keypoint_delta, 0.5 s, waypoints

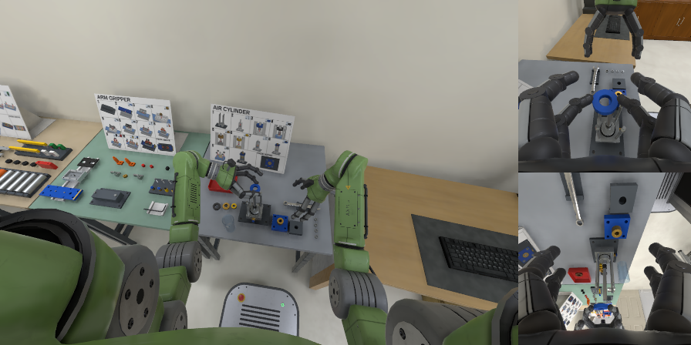R 151 645 333, -40 91 6, -14 0 -99, 119, tips 18 -68 146, 18 68 147, -18 68 147, -18 -68 147. L -11 597 372, 91 41 -10, -11 1 -99, 69, tips 18 42 147, 18 -43 146, -18 -24 147, -18 26 148. Base. Camera 824, 0 81 59, 100 0 0

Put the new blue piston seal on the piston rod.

R500500500t500500500i500500500m500500501r500501501 L498508492496499489503500497t500500500i500500500m500512497r500487497 B500500500
